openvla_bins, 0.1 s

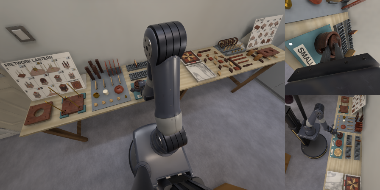R -20 -77 774, -26 -33 91, -19 -91 -38, 17. Base. Head -12 57. Camera 1486, 0 -54 -84

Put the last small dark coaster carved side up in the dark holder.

129 129 125 125 128 128 39 128 128 128 128 128
